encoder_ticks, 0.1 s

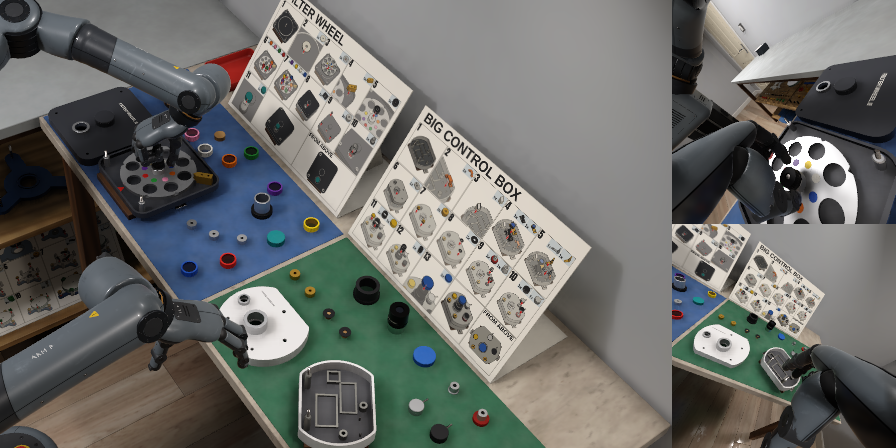R joints 73 121 -59 120 -77 60 -156, 465 -317 1073, 0 0 -100, 100 0 0, 96, tips 17 -13 122, 29 106 123, 6 107 125, -18 107 121. L joints 93 61 -93 85 123 -110 -149, 532 273 920, 1 0 -100, 99 -17 1, 21, tips 17 -20 123, 26 -72 125, 6 -45 70, -13 -41 63. Torso joints 575. Base. Camera 291 -1117 2180, 30 64 -71, 93 -35 8
2873,3420,1379,3413,1169,2730,273,96,17,-13,122,29,106,123,6,107,125,-18,107,121,3101,2737,990,3014,3451,802,358,21,17,-20,123,26,-72,125,6,-45,70,-13,-41,63,575,0,0,2048

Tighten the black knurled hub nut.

2873,3419,1379,3413,1169,2730,274,96,17,-13,122,29,106,124,6,107,125,-18,107,121,3096,2737,994,2998,3469,807,391,21,17,-21,123,26,-71,125,6,-44,74,-13,-40,66,575,0,0,2048
